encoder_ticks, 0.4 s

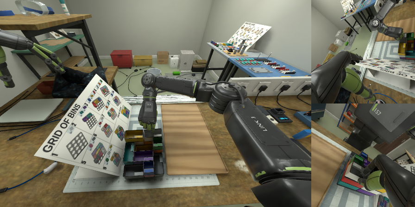R joints 88 9 -94 72 133 -102 -107, 373 4 114, -16 0 -99, -98 11 16, 0, tips 15 39 124, 17 51 126, 7 44 65, -10 42 57, -21 41 52. L joints 95 67 -42 96 108 -105 -7, 397 337 387, 0 0 -100, -69 72 0, 96, tips 15 12 123, 21 -106 124, 4 -106 125, -13 -107 122, -28 -104 102. Torso joints 468. Base. Camera 106 0 541, 72 -3 -69, -4 -100 0
3050,2147,981,2868,3557,888,828,0,15,39,124,17,51,126,7,44,65,-10,42,57,-21,41,52,3127,2813,1568,3141,3273,854,1966,96,15,12,123,21,-106,124,4,-106,125,-13,-107,122,-28,-104,102,468,0,0,2048

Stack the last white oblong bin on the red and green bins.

3052,2145,984,2866,3558,885,830,0,16,46,122,18,44,123,7,44,64,-10,42,57,-21,41,52,3127,2812,1568,3141,3273,853,1966,96,15,12,123,21,-106,124,4,-106,125,-13,-107,122,-28,-104,102,468,0,0,2048
